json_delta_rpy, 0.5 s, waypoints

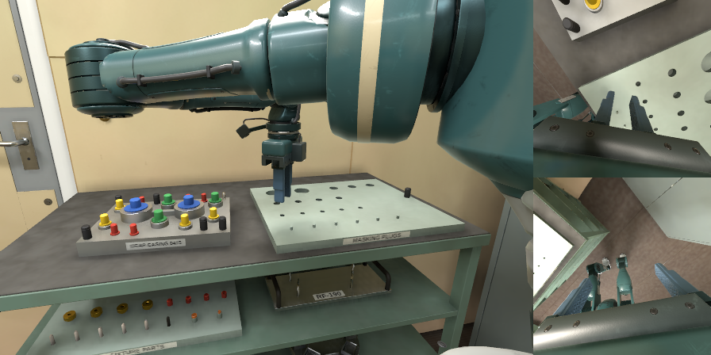R 341 -187 249, 0 0 -100, 0 -100 0, 110. L 274 375 85, 0 0 -100, 100 -8 0, 28. Base. Camera -270 210 292, 90 33 -29, 34 -94 -1

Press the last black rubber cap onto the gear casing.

{"right": {"position": {"x": 0.1, "y": -0.2, "z": -0.3}}, "left": {"position": {"x": 133.4, "y": -142.9, "z": -0.2}, "rotation": {"roll": -0.3, "pitch": 0.1, "yaw": -6.2}}, "base": {"forward": 0.1, "left": 0.0, "turn_left": 0.0}}
